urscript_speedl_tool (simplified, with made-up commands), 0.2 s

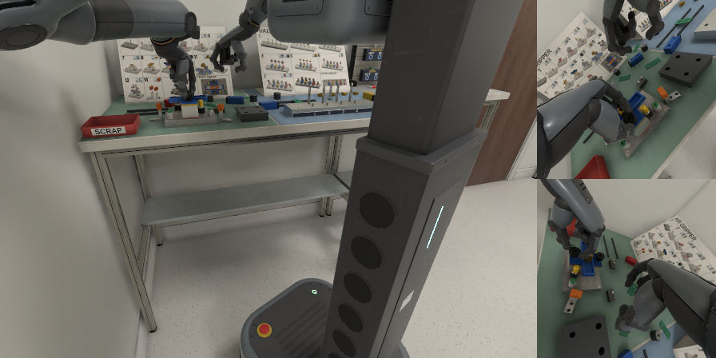R -119 117 917, -1 100 0, -92 -1 40, 21, tips 17 21 108, 26 72 109, 6 44 75, -13 40 67. L -233 158 805, 1 100 0, -1 0 -100, 8, tips 15 -31 123, 25 -65 125, 6 -45 63, -13 -42 57. Base. Camera 1104, 0 48 88, 100 -1 0

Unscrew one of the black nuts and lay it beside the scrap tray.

right: speedl(in_tool([0.000, 0.000, 0.000, 0.00, 0.00, 0.00]), a=5)
right: rq_move(201)
right: set_thumb([0.000, 0.000, 0.000])
right: set_index([0.000, 0.000, 0.000])
right: set_middle([0.000, 0.000, 0.000])
right: set_ring([0.000, 0.000, 0.000])
left: speedl(in_tool([0.001, -0.004, 0.002, -0.02, 0.00, 1.26]), a=5)
left: rq_move(230)
left: set_thumb([-0.006, 0.029, 0.005])
left: set_index([0.003, -0.035, 0.008])
left: set_middle([0.000, 0.000, 0.006])
left: set_ring([0.000, 0.000, 0.000])
set_base([0.000, 0.000, 0.00])
